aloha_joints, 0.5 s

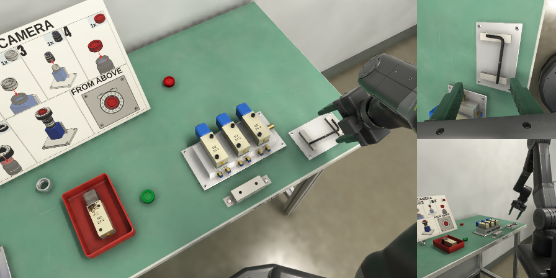R joints -7 25 104 30 36 22, 484 60 917, 26 33 -91, -56 -71 -42, 66. Torso joints 421. Base. Camera 25 233 1594, 46 12 -88, 25 -97 -1
[-0.116, 0.437, 1.823, 0.530, 0.637, 0.389, 0.60, 0.421, 0.000, 0.000, 0.000]

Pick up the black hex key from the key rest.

[0.021, 0.519, 1.844, 0.778, 0.528, 0.139, 0.60, 0.421, 0.000, 0.000, 0.000]
